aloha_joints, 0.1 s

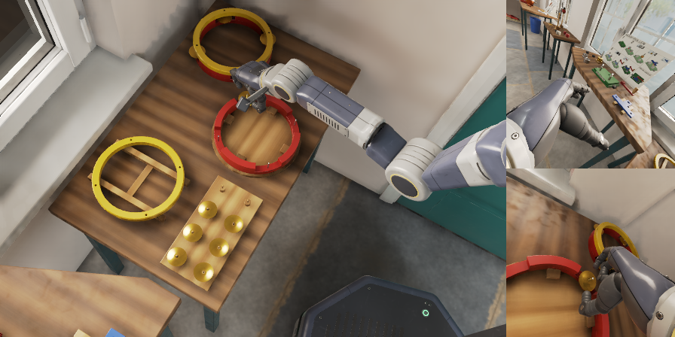R joints 35 27 -10 56 -6 -46 17, 545 -477 30, 1 -1 -100, 78 -63 2, 31, tips 16 15 108, 16 79 108, 6 44 73, -10 39 63, -22 40 57. L joints 8 -38 -3 142 -14 -37 81, 385 233 313, 78 -38 -50, -46 -89 -5, 96, tips 15 12 123, 21 -106 124, 4 -106 125, -13 -107 122, -28 -104 102. Torso joints 510. Base. Camera 425 204 1122, 5 -42 -91, -96 -26 7
[0.145, -0.671, -0.048, 2.484, -0.243, -0.638, 1.415, 1.00, 0.015, 0.012, 0.123, 0.021, -0.106, 0.124, 0.004, -0.106, 0.125, -0.013, -0.107, 0.122, -0.028, -0.104, 0.102, 0.613, 0.471, -0.176, 0.979, -0.103, -0.798, 0.293, 0.33, 0.016, 0.015, 0.108, 0.016, 0.079, 0.108, 0.006, 0.044, 0.073, -0.010, 0.039, 0.063, -0.022, 0.040, 0.057, 0.510, 0.000, 0.000, 0.000]

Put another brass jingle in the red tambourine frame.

[0.145, -0.671, -0.047, 2.484, -0.243, -0.638, 1.415, 1.00, 0.015, 0.012, 0.123, 0.021, -0.106, 0.124, 0.004, -0.106, 0.125, -0.013, -0.107, 0.122, -0.028, -0.104, 0.102, 0.616, 0.468, -0.173, 1.045, -0.095, -0.861, 0.277, 0.33, 0.015, 0.014, 0.108, 0.016, 0.079, 0.109, 0.006, 0.044, 0.073, -0.010, 0.039, 0.064, -0.021, 0.040, 0.059, 0.510, 0.000, 0.000, 0.000]
